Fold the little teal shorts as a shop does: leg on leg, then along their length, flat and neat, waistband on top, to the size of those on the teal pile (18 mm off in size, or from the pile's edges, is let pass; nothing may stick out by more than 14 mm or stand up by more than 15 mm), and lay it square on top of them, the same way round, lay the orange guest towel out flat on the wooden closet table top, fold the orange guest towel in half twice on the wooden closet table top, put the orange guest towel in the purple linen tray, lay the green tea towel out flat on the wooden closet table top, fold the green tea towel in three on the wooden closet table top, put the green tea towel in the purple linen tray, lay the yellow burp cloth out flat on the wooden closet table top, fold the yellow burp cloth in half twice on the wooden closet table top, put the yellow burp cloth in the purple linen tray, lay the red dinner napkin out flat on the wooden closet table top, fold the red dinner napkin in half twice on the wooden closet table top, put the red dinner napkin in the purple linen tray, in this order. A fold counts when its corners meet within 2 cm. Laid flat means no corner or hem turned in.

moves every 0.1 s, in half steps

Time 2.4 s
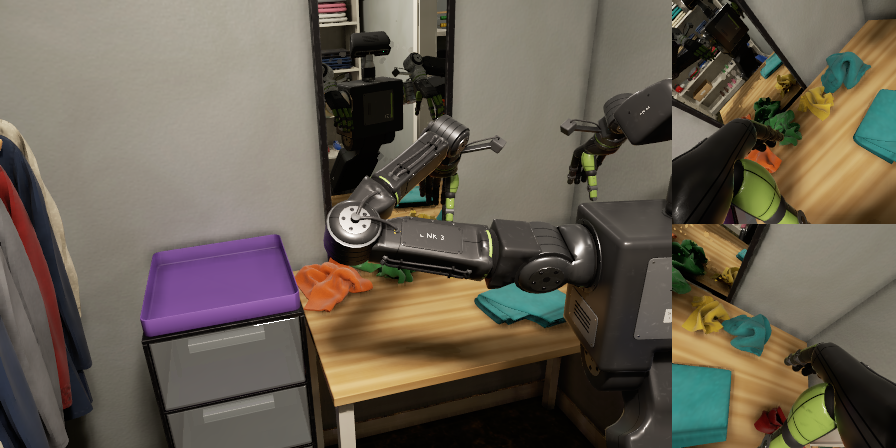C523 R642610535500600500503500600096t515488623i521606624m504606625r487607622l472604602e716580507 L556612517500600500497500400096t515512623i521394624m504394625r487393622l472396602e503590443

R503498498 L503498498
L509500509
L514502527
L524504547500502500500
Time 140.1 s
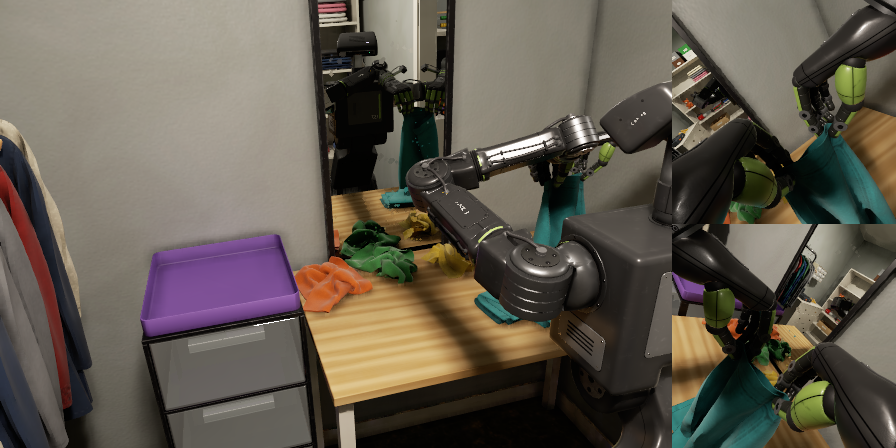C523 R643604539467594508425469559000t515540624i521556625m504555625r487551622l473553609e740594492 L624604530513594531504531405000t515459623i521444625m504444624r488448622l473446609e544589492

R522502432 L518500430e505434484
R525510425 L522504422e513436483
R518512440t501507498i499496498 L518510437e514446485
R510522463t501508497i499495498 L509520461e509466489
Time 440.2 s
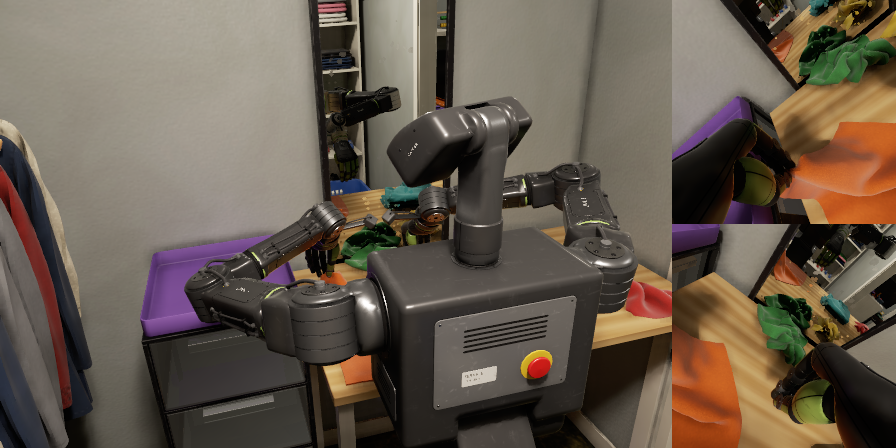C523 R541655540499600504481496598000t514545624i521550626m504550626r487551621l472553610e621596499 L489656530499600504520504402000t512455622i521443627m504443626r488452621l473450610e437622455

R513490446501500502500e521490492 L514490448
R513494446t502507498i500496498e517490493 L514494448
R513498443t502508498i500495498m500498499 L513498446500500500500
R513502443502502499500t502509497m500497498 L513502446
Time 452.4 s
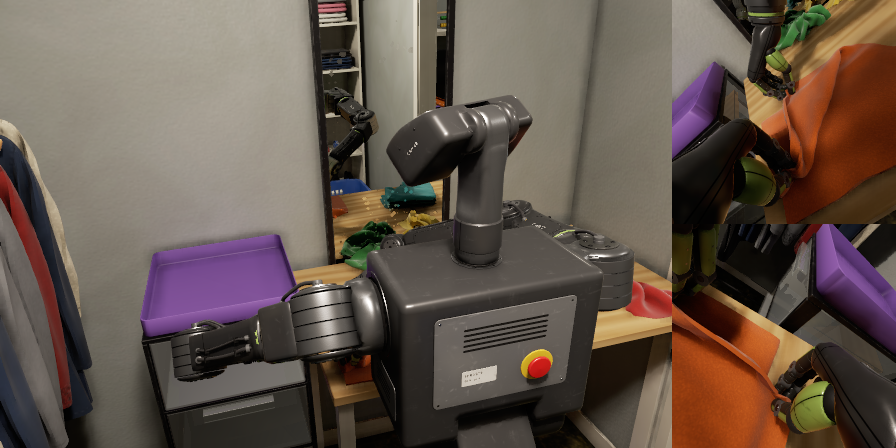C523 R505692530502600501400502496003t515539623i521557626m504556626r487550622l472552609e592616502 L501688484498599511516511402000t511455622i521443627m504443626r488452621l473450610e431642436

R509482499
R508474497i500489496
R508470497
R509470499e505478504
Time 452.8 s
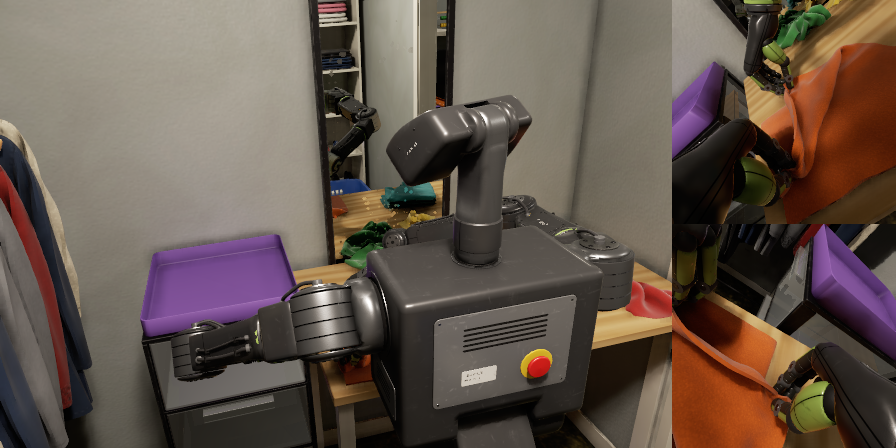C523 R507687530502600501400502496002t516539623i522556626m504556626r487550622l472552609e594614502 L501688484498599511516511402000t511455622i521443627m504443626r488452621l473450610e431642436

R509472499
R509474499
R506478498
R504482499
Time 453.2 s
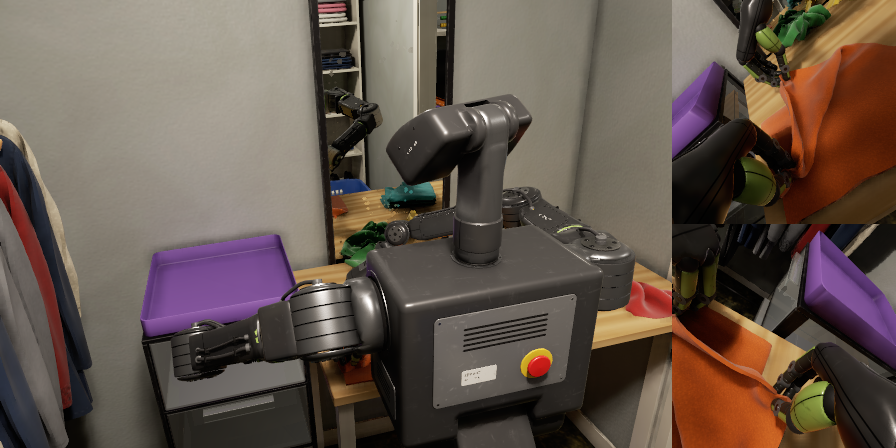C523 R508682530502600501400502496002t516539623i522556626m504556626r487550622l472552609e596609502 L501688484498599511516511402000t511455622i521443627m504443626r488452621l473450610e431642436

hold
hold
R502498499
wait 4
R502496496
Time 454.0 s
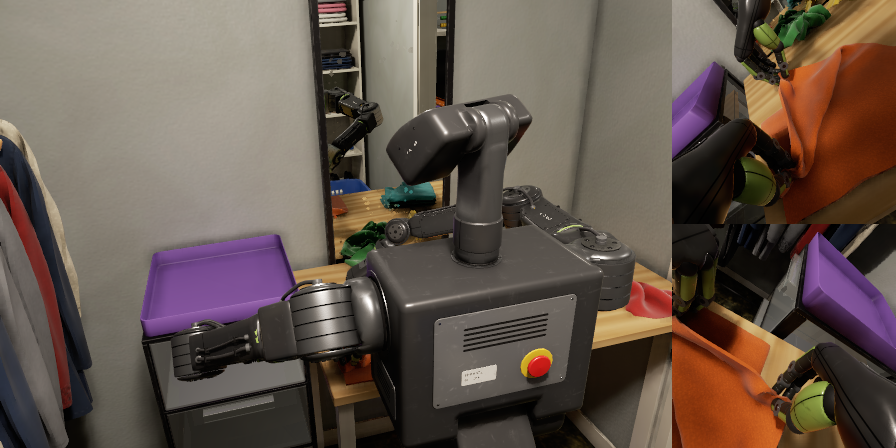C523 R508681530502600501400502496002t516539623i522556626m504556626r487550622l472552609e596609502 L501688484498599511516511402000t511455622i521443627m504443626r488452621l473450610e431642436

hold
hold
hold
R509488496500506500500 L500494500
R516478495498514501500 L500488503
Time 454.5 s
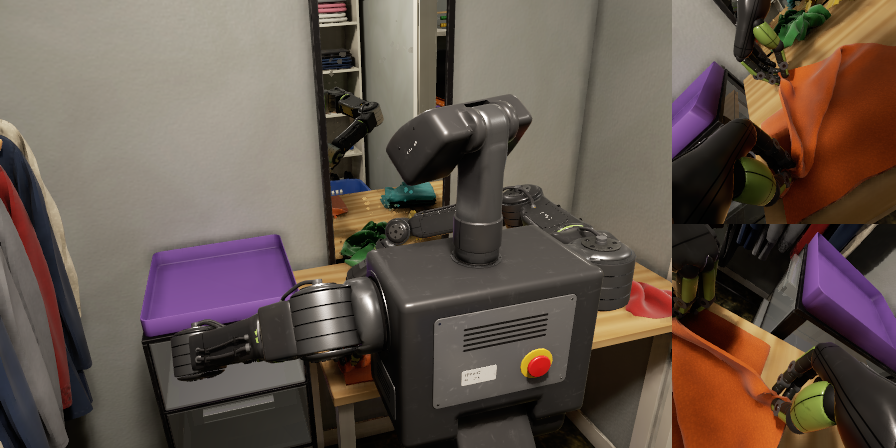C523 R509680529502600501400502498002t516539623i522556626m504556626r487550622l472552609e597608503 L500688484498599511516511402000t511455622i521443627m504443626r488452621l473450610e431641436

R527464493498524501500 L498480507497500500500
R533456491500530500500e534430495 L498474511
R536452488501534502500 L498470511
R538456487500534500500 L497470510497500500500
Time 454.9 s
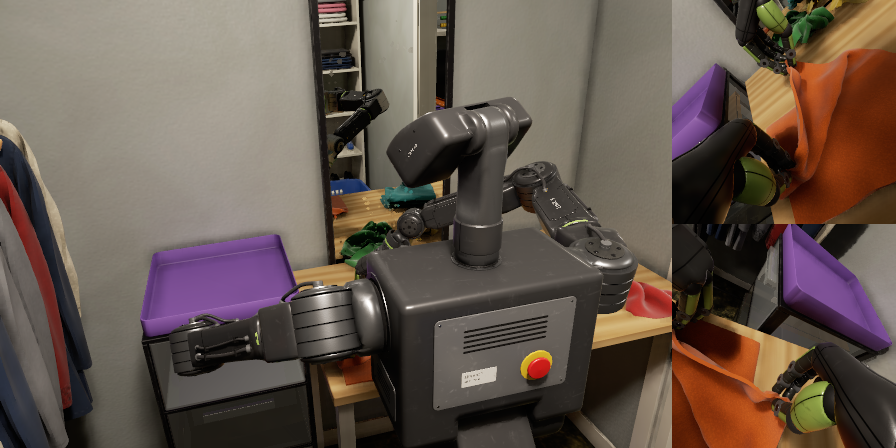C523 R515672528501600500402501518002t515539623i522556626m504556626r487550622l472552609e604594502 L500683486499600509516509402000t512455622i521443627m504443626r488452621l473450610e430640437

R538460487500534500500e524430485 L497468512
R538466487500534500500e525444484 L497472512
R537472486498534501500e525458484 L499474513498500501500
R535480484498534501500t502515495r500499500e531476488 L500476510
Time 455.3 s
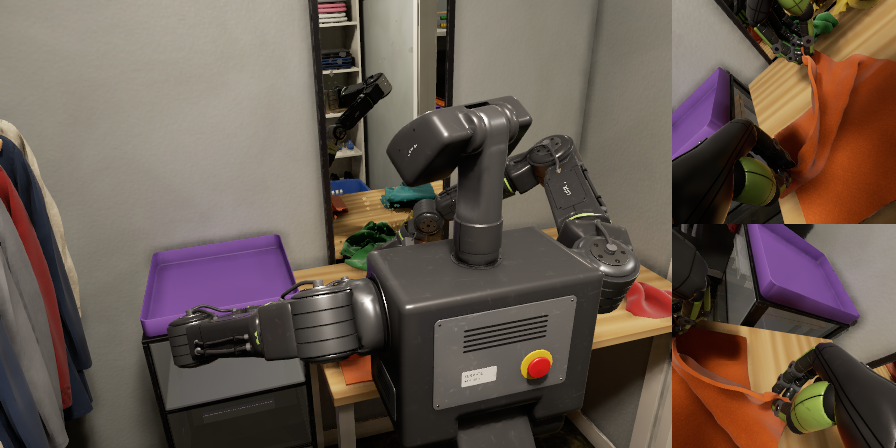C523 R523665525501600500409500542002t514539623i522556626m504556626r487550622l472552609e610581498 L499677489499600508517508402000t512455622i521443627m504443626r488452621l473450610e430636440

R536488481500534500500m500494497e537498493 L498476511
R536494481501534502500e541516495 L498476514
R537500483501534502500t503516494i498489496l500499500 L496476515
R540500483501532502500 L497474517
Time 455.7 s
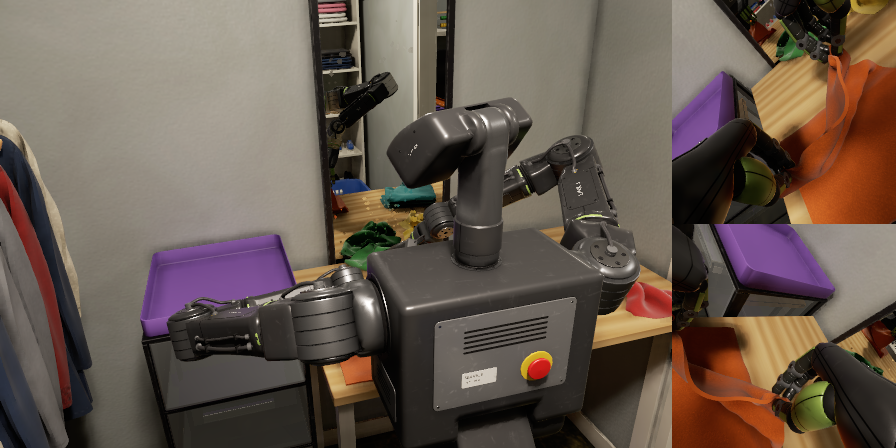C523 R531664522500600501422499563002t514539624i522556626m504557626r487549622l472552609e618582496 L498673492498600507516507402000t512455622i521443627m504443626r488452621l473450610e430634441

R541500482501532502500 L495474516
R542500479501534502500 L496476515
R541500478503534500500 L497476517
R538500477503534500500 L497478517
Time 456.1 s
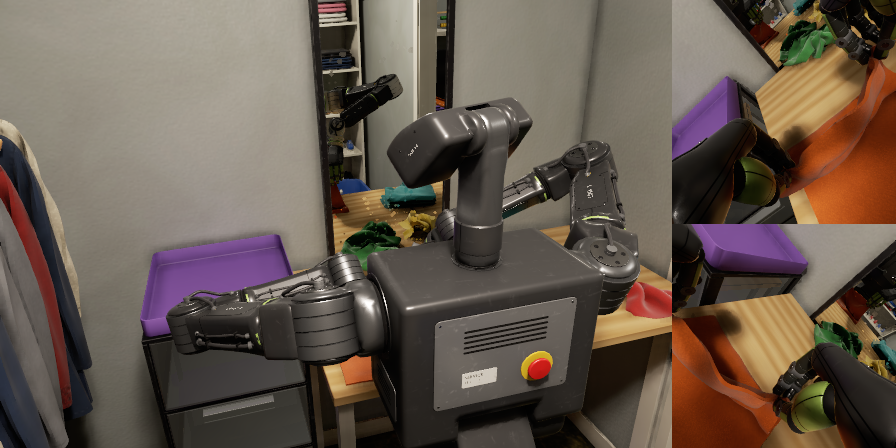C523 R539664518499600503440497580002t513539623i521556626m503557626r487549622l472551609e625585495 L497668496498600507516507402000t512455622i521443627m504443626r488452621l473450610e430631443

R537500476501534502500 L496480515
R534500475501532502500e509502499 L497482512
R532502476503532500500 L499486508
R528502474502532499500 L499490506
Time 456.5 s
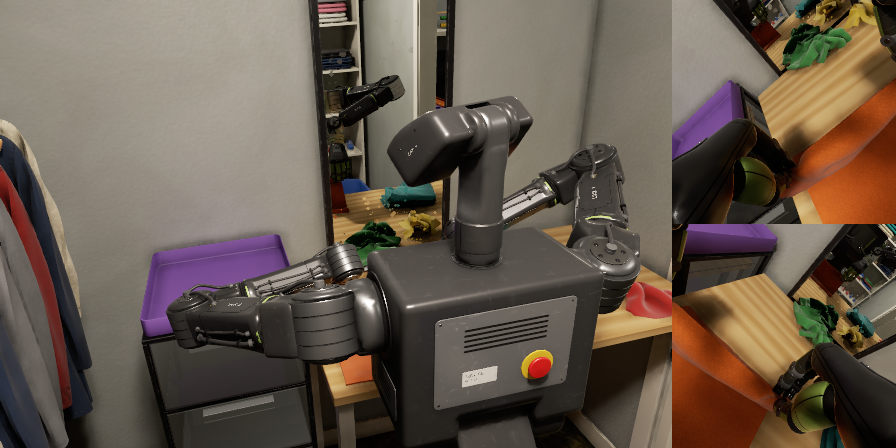C523 R547664514498600505462495592002t512539623i521555626m503557626r487549622l472551609e628586494 L497664499498600507516508402000t512455622i521443627m504443626r488452621l473450610e430629444

R523506471500528500500 L500500497
R518510467503520500500 L502508489
R513522463503514500500 L507522472
R512536459502510499500e478524514 L509536459e499518488
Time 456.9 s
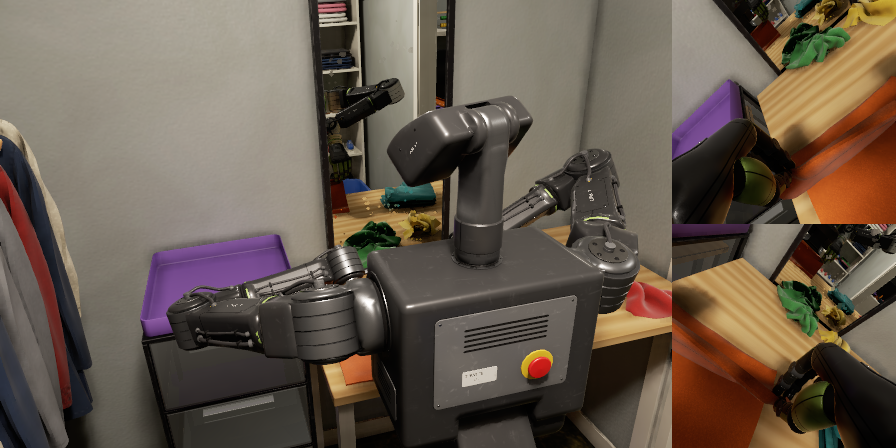C523 R551667507498600506478493597002t512539623i521555626m503557626r487549622l472551609e626590496 L497666497499600507517508402000t512455622i521443627m504443626r488452621l473450610e430630444

R509542459502508499500e473530514 L510544453
R508542460502506499500e473536514 L510546456
R508544464e482538513 L510546463
R509544469e484538509 L511546467
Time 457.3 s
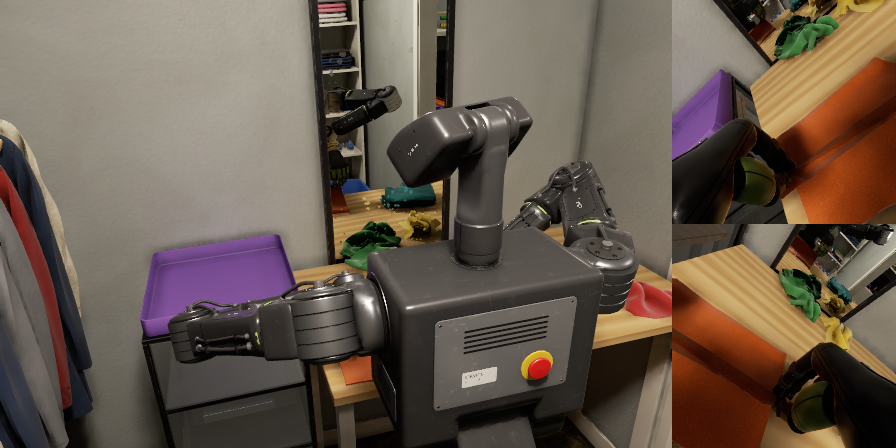C523 R552677499499600507482493598002t512539623i521555626m503558626r487549622l472551609e621597499 L499676488498600508517508402000t512455622i521443627m504443626r488452621l473450610e430636440

R507548472501500502500 L508548474
R506546478504500502500e492556503 L506546478503500500500e502518489
R505538484504500499500e498556501 L502538486506500501500e501520484
R505528489504500499500e500546497 L501528492
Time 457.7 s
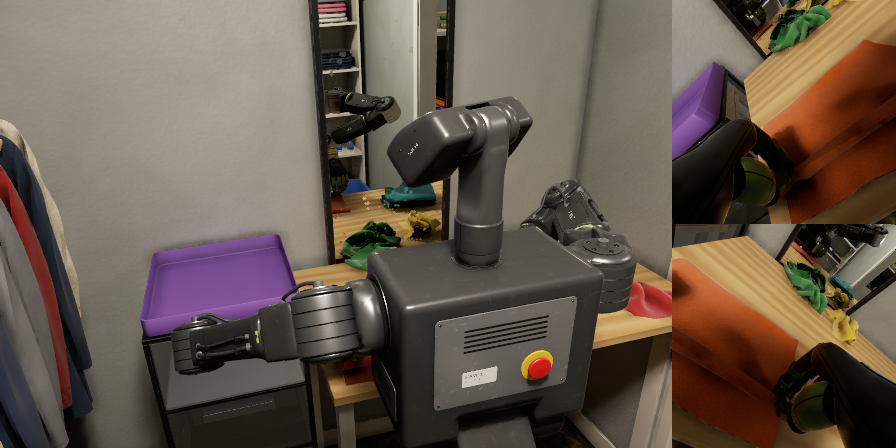C523 R554686494498600509482491598002t512539623i521555626m503558626r487549622l472551609e619608500 L501686484498600510517510402000t512455622i521443627m504443626r488452621l473450610e431641437

R501514494 L501514494503500500500
R500504497
R502500499
hold
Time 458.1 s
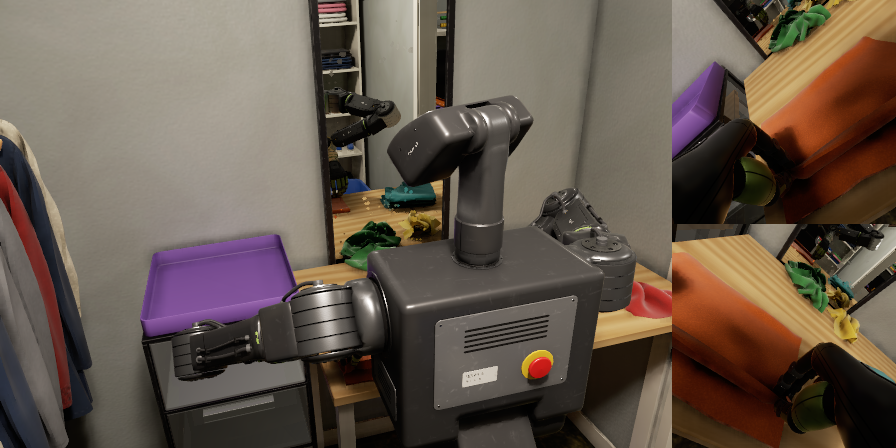C523 R554689494498599510482489598002t512539623i521555626m503558626r487549622l472551609e619611500 L501688483498599511517511402000t512455622i521443627m504443626r488452621l473450610e431642436

hold
R502498496498500501500 L500502500497500500500
R502500493497498500500
R503500490493496498500 L498502501494500499500
R502500489492496499500t505515495 L497504500492500499500t507473486i499524490m500513494
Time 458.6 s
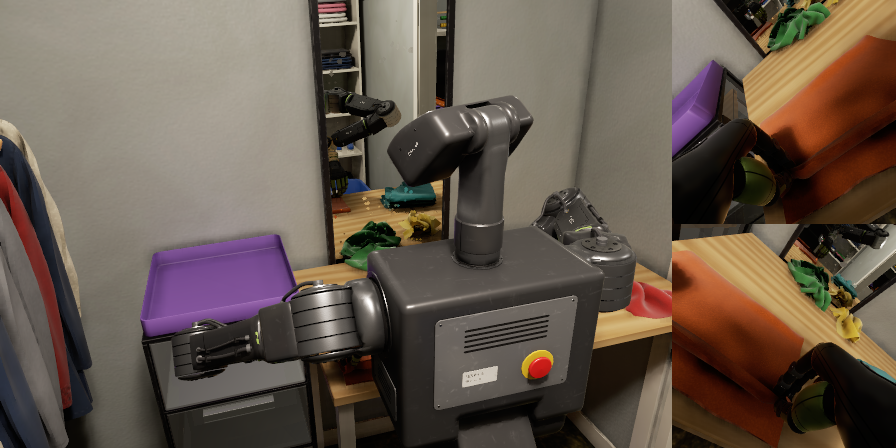C523 R554689493499600508480492598002t512539623i521555626m503558626r487549622l472551609e620611499 L501688484499600509517509402000t512455622i521443627m504443626r488452621l473450610e431641436

R503498490492496499500t504511496i500492497m501494497r500502500l500502500 L497504500492500499500t506481491i499518492m500510495r500498500l500498500
R503498490493496498500t504501499i500500499m501500498r500508500l499507500 L497502500494500499500t505498499i500506496m500503497r500492500l499491501
R502498493494496499500t503494501i500505500m500503499r500513501l500511500 L499500498496500501500t504511502i501497498m501497498r500491500l499490500
R502500496494496499500t503493501i500506500m500504499r501507499 L499500498496500501500t504512503r500490500l499491500
